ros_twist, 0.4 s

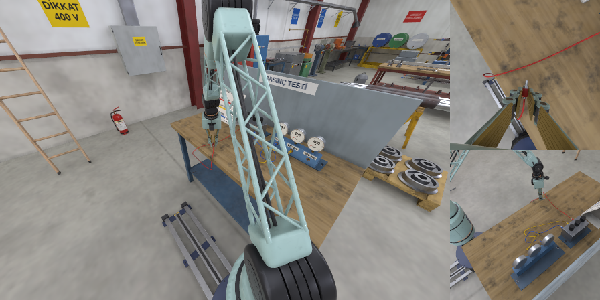R 782 -357 64, 10 -8 -99, -62 -78 0, 15. Base. Camera 45 155 716, 60 -50 -62, -65 -76 0

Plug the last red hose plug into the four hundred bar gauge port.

twist: {linear: {x: 0.000, y: 0.000, z: 0.000}, angular: {x: 0.00, y: 0.00, z: 0.00}}
gripper: {position: 0.000}
cmd_vel: {linear: {x: 0.000, y: 0.000}, angular: {z: 0.000}}
